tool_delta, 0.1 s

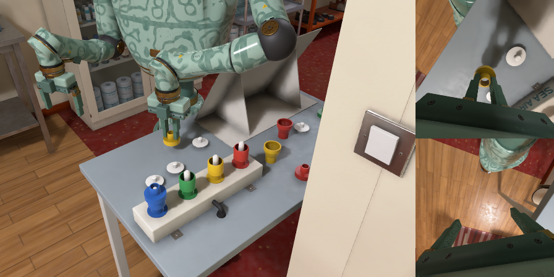R -453 591 960, 0 100 0, 94 0 -35, 110. L -110 613 852, 0 100 0, 93 0 -38, 23. Base. Camera 675, 0 60 80, 100 1 0

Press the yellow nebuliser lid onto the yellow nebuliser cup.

R500500500 L499500498500500500489 B500500500
